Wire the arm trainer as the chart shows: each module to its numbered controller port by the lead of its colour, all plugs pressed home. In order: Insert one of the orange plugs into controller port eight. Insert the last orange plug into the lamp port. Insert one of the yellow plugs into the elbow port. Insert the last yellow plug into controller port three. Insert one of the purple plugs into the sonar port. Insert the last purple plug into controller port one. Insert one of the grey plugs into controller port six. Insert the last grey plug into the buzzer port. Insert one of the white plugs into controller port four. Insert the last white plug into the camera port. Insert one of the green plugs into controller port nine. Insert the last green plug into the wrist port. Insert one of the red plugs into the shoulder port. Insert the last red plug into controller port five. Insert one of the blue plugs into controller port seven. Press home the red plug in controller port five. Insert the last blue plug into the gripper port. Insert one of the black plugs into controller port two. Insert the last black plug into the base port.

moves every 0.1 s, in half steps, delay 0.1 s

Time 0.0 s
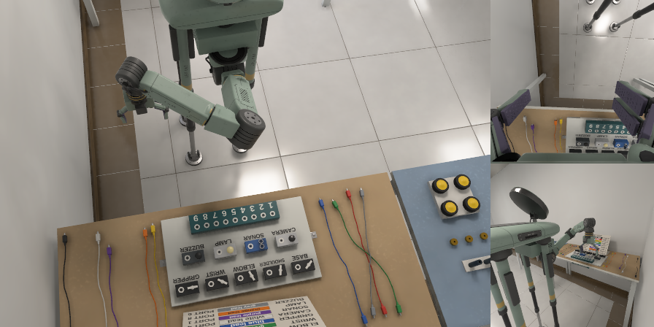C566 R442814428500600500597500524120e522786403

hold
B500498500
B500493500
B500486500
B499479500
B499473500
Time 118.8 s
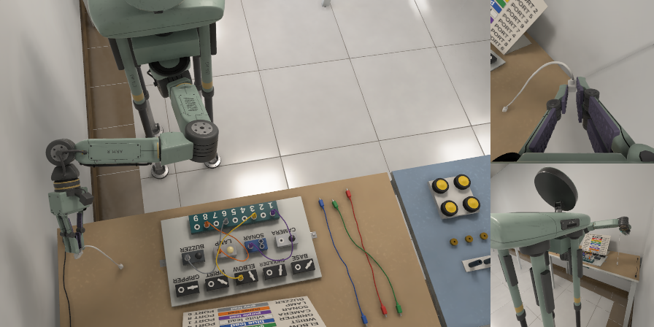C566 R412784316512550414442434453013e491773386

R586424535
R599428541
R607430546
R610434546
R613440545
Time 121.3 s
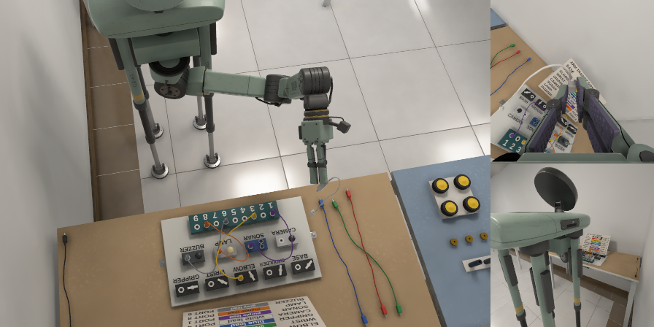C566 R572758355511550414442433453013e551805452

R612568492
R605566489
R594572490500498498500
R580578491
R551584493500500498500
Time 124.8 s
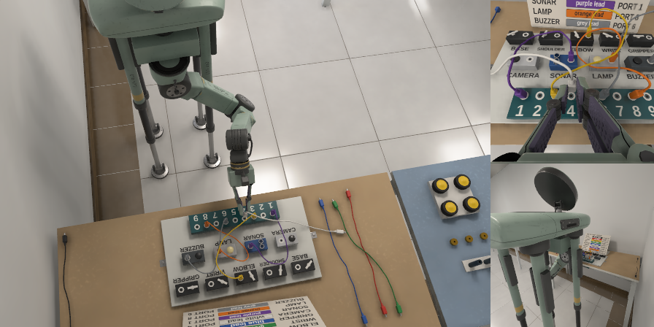C566 R525857364512567427402497481013e521877475

R500524500
R500520500502500500500
R500518500
R500518500504500501500
R500522500
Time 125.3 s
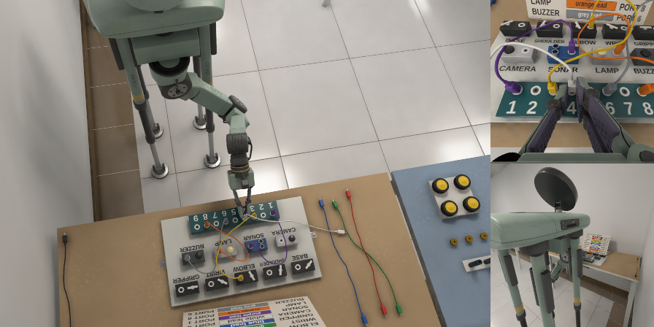C566 R525863365512567427402497481013e514882476

R500524498
R500522498
hold
hold
R500506498504500501500
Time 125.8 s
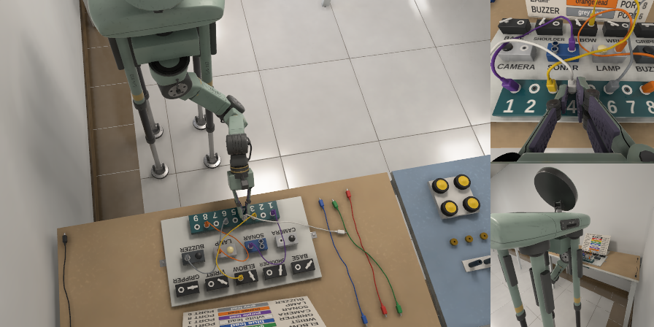C566 R525864365513567427402498481013e512883477

R500500500500500500510
R500498500500500500507
hold
hold
R502496502
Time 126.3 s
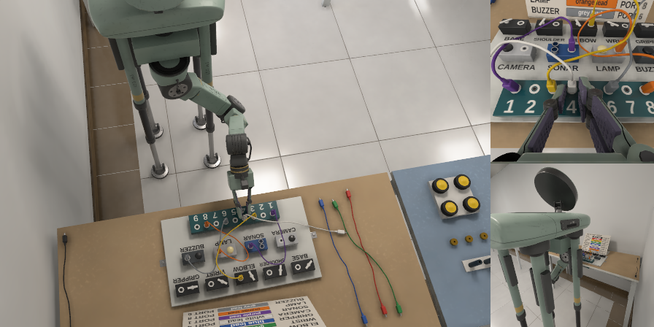C566 R525864365513567427402498481020e513883477

R500476514508502501500
R498452526518504501500
R502430531525510496500
R508420527530518488500
R522418517531528480500e612352478
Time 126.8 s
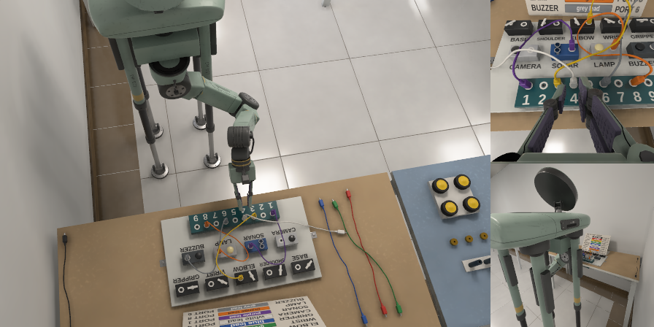C566 R526853370511576436401502486020e526872474

R536426505532534476500e602332497
R553446496532538472500e579324510
R567468485530540472500e550352503
R582486476530542472500
R591500471531542470510
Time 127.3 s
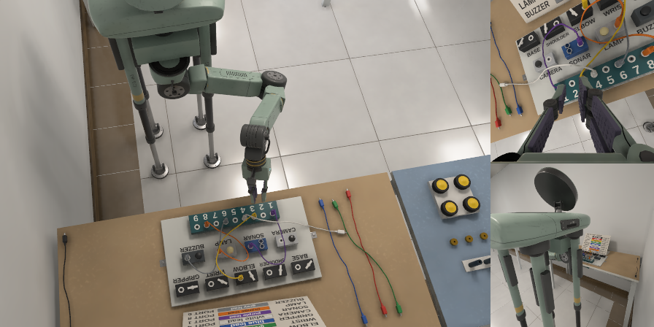C566 R539839369513589457406525522020e549831472

R595508469531542470500
R595510469531542470500
R598508468531542470500
R598508468529542468500
R598510466529542468500
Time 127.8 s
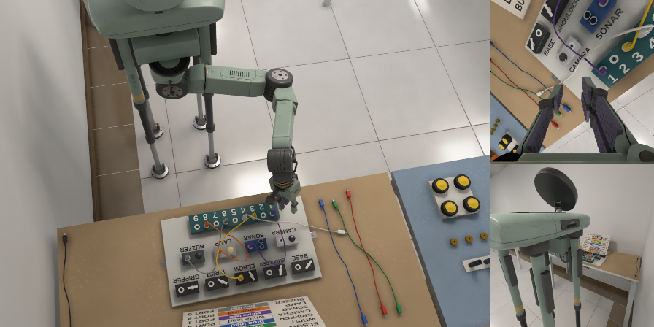C566 R564840361525594477431534564030e552814462

R598510468531542468500
R598510466531542468500
R596510467529542468500
R591518473529542468500
R588526478531542468500
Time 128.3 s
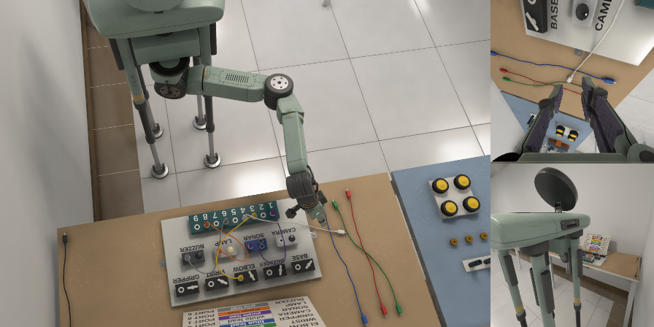C566 R589843352544589490470525592030e551803448

R581540487531542468500e496508475
R569548496526538472500e499518490
R552550502522532477500e502520500
R538544503517526482500
R520530505510516487500
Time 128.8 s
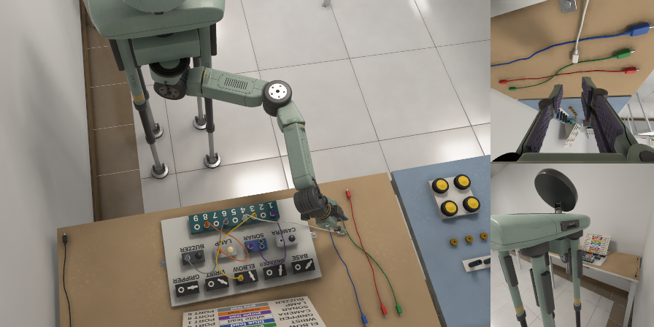C566 R608853350561579493506504600030e550804442

R510516503
R502506500500502498500
hold
hold
hold
hold
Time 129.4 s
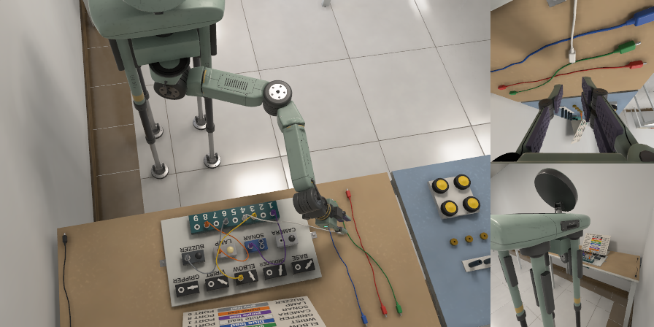C566 R610856351564577492512500599030e550805443

hold
R500520498500500498500
R500538498503498496500
R500552498503498496500
R500556498503498496500
R500554500503498496500
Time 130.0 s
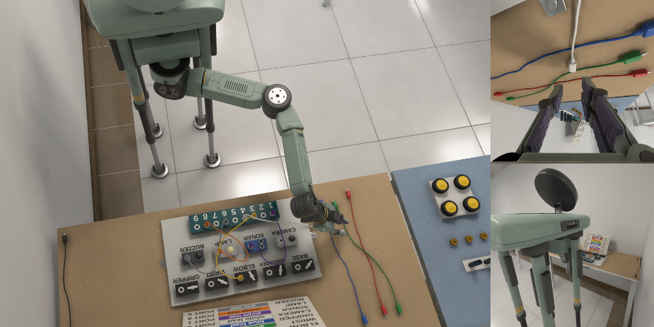C566 R610864350565575494510499599030e550808442

R500546500
R500534500
R500524500
hold
R500504500
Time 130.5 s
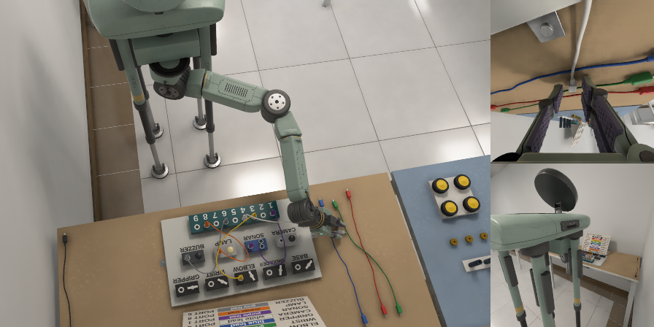C566 R610874350567574495510498599030e549813440

R500502500500500500470
hold
hold
hold
hold
hold
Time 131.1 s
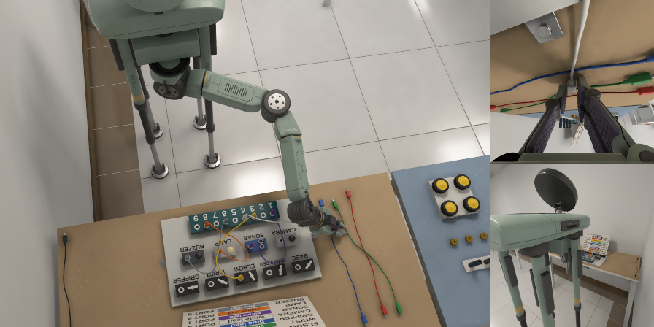C566 R610874350567574495510497599014e549813440

hold
R500502500
hold
hold
R496480499495496503500
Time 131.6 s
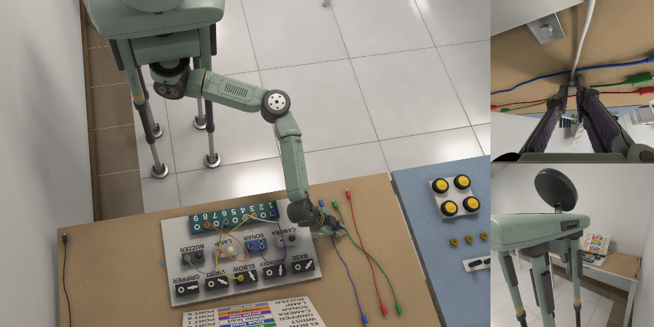C566 R610874350567574495510497599013e549813440

R490458499491492507500
R484440498486484514500e501482506
R479438495481478519500e502484502
R473438494474470525500e502488502
R469440493470466526500
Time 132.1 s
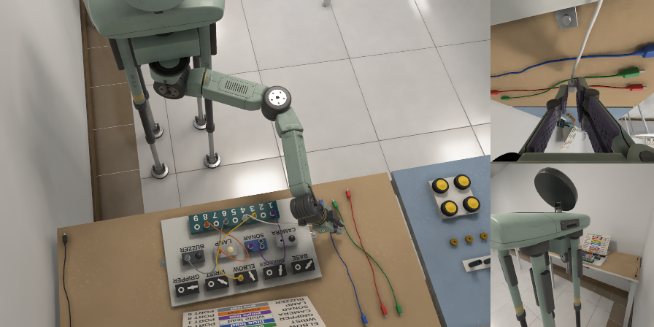C566 R606863350560580494499508600013e550810441

R467440493468464528500
R465440493467464530500
R462442497467464532500
R458448500467464532500
R453458505467464530500
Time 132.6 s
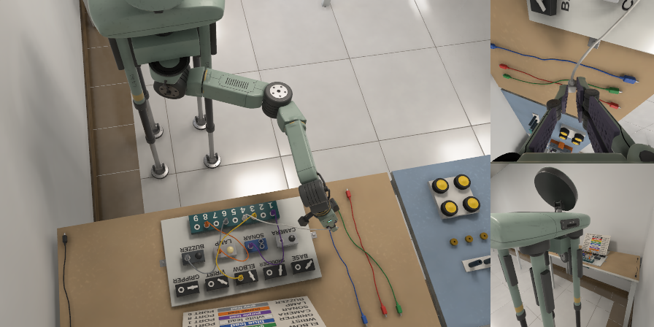C566 R597847348541590485462531587013e550807443

R450468513467464530500
R443476520467462530500
R440482524467464530500
R438484525467464532500
R437486527467464532500
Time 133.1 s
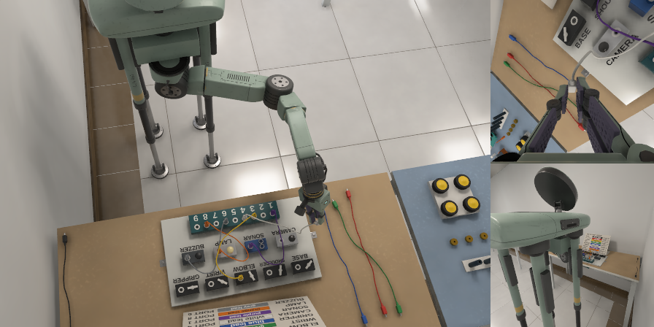C566 R583838352524592468428539557013e552813455

R438488525467464532500
R439492519467464530500
R444502508467464532500e486572538
R450514495467466532500e480584525
R458530482467466530500
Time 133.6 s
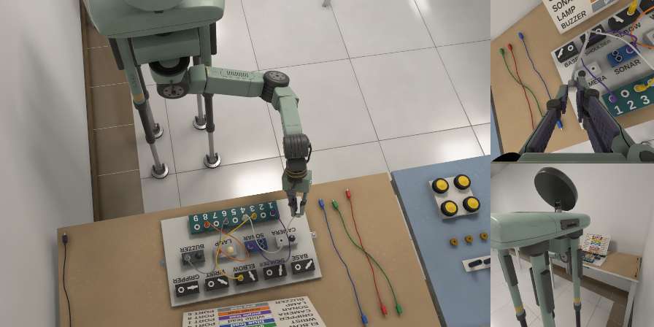C566 R566835357514584447405527518013e550828469

R464540470468466528500
R471548463472470524500
R479550461477476519500
R487548462484484512500
R492540469491490509500
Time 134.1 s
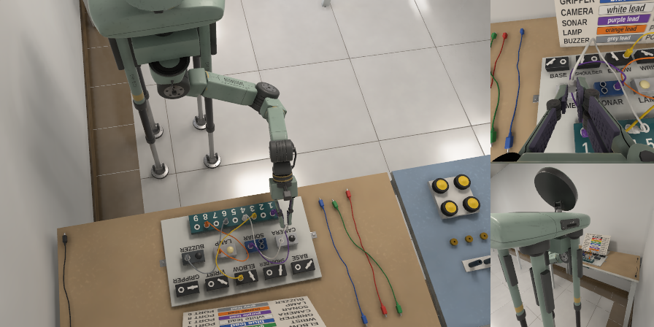C566 R558846350513570430401504486013e543849470

R499524482
R499512492498498502500
hold
hold
hold
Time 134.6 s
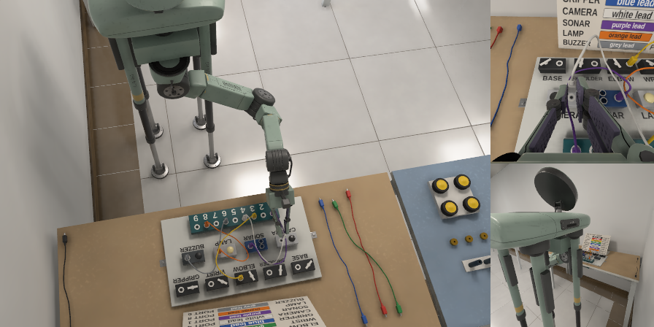C566 R557852345514567427402499481013e540855468

R494516499
R488534496500500502500
R490544497
R498544500
R504526503
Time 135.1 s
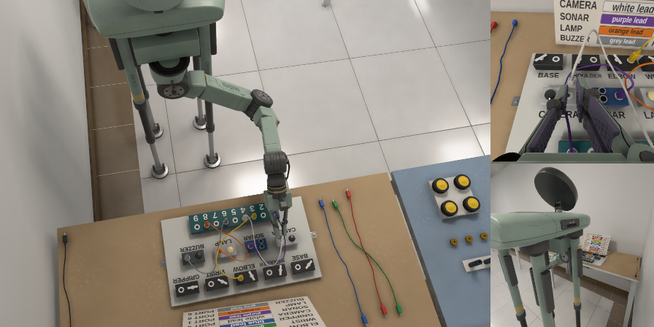C566 R555858344513567427402498481013e538858469

R506508501
R508498501
R508496501
R504500501
R502506500
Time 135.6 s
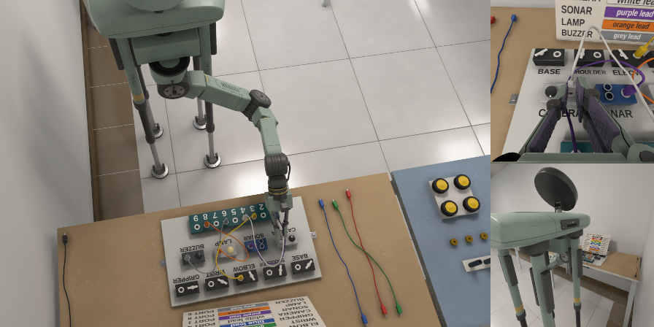C566 R557861345513567427402498481013e537860469

R500512500
R500514500
R500516500
R500520500502500500500
R500524498504500503500
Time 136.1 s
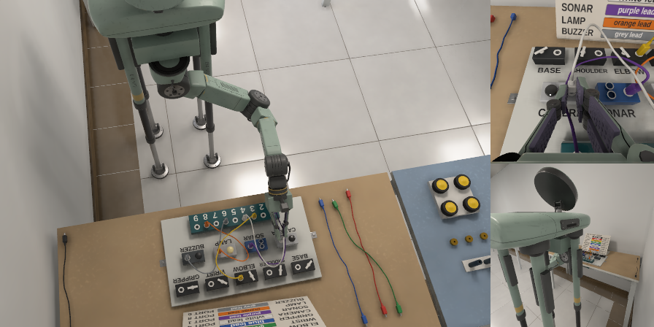C566 R557863345513567427402498481013e536861470

R500526498506500503500
hold
R500518498
hold
hold
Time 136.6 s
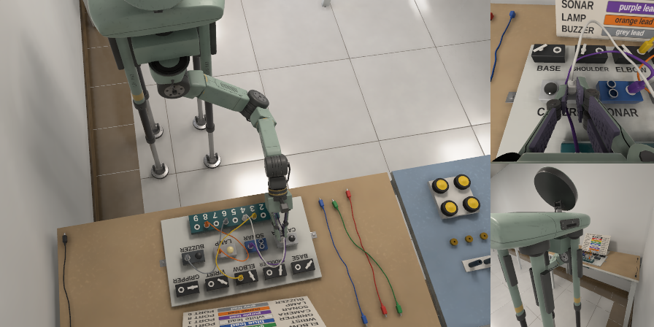C566 R557864345513567427402498481013e535862470

R500508498504500501500
R500500500502500500510
R500498500500500500507
hold
hold
R499496504
